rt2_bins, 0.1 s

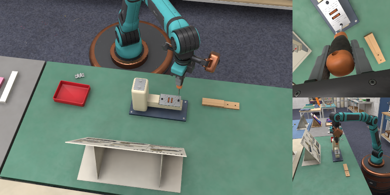R 724 359 241, 0 0 -100, -94 34 0, 33. Camera 1519 351 1295, -54 -9 -83, -14 99 -2

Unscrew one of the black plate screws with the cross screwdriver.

0 129 128 128 128 129 168 200
